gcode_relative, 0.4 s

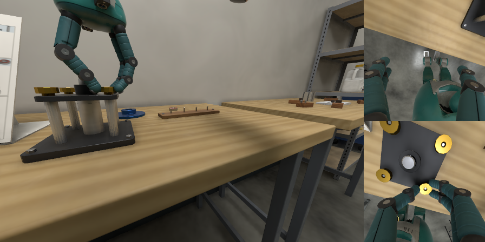R 427 -102 109, 0 0 -100, 13 -99 0, 16, tips 0 -17 146, 12 17 146, -12 17 147. L 330 150 179, 0 0 -100, 0 -100 0, 126, tips 0 75 145, 12 -74 147, -12 -74 147. Base. Camera 170 -60 100, 74 -62 -26, -65 -76 0

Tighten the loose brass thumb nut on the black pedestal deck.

T1 G91 G1 X1.9 Y0.3 Z-0.1 A-0.1 B-0.3 C-51.2 S1.7
